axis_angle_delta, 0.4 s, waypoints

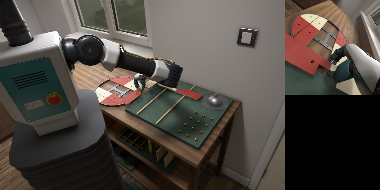R 369 -442 75, 7 5 -100, 87 48 9, 19, tips 16 29 125, 24 63 125, 6 63 126, -10 43 56, -22 41 51. Base. Camera -652 -172 814, 77 -21 -60, -34 -94 -11

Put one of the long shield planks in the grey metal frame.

position: 5.0 2.8 0.1; rotation: 0.02 -0.09 -1.00 27.7; gripper: 0.4; thumb: 0.2 1.9 -0.6; index: -0.1 -0.9 -0.3; middle: 0.0 -0.8 -0.4; ring: 0.0 0.0 0.0; little: 0.1 -0.1 0.1
base: 0.0 0.0 0.0
